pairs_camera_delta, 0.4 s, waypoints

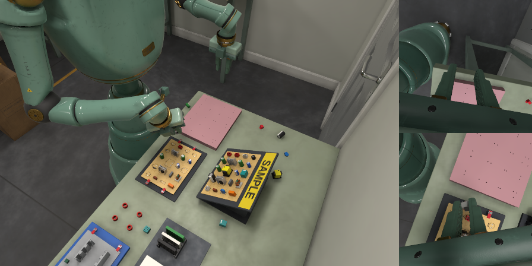R -80 -9 915, 26 29 92, 96 -22 -20, 12. L 93 -256 1067, -1 62 78, 86 41 -31, 30. Base. Camera 1585, 1 -62 -79

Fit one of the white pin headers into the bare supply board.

R: position x=-27 y=+23 z=-20 rotation rx=-21.4 ry=-5.2 rz=-16.4 grip=-4 | L: position x=+0 y=+0 z=+0 | base forward=+0 left=+0 turn_left=+0.0
